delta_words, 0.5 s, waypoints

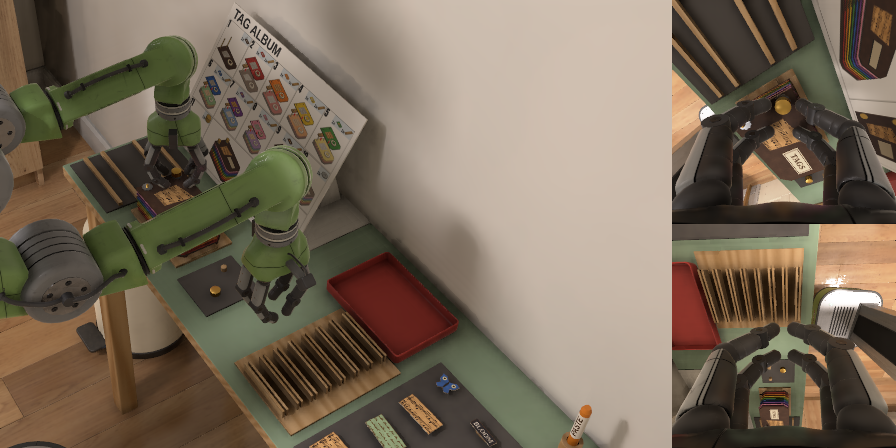R -10 1078 934, 0 100 0, -81 0 -59, 7, tips 19 -12 146, 18 12 147, -18 12 147, -18 -12 147. L -201 1162 1302, 0 100 0, 100 0 8, 26, tips 19 19 146, 18 -22 146, -18 -19 146, -18 19 146. Base. Camera 1239, 5 70 72, 100 -8 0

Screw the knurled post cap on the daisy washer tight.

R right 0i500499500m500500500r500500500 L right 6 away 2 ccw 24 close 1t499501500i500502500m500499500r500501500 B500500500
